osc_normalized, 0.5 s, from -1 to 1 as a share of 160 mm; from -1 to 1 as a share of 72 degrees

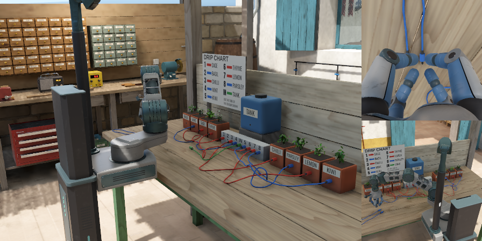R 398 526 932, 0 0 -100, 92 -39 0, 23, tips 0 -21 157, 21 0 157, 0 21 158, -21 0 157. Base. Camera -435 -1427 1466, 45 86 -24, 88 -48 -3

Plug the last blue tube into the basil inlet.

[-0.030, 0.080, -0.383, -0.003, 0.002, -0.007, 0.71, 0.000, 0.000, 0.000, 0.000, 0.000, 0.000, 0.000, 0.000, 0.000, 0.000, 0.000, 0.000, 0.000, 0.000, 0.000]
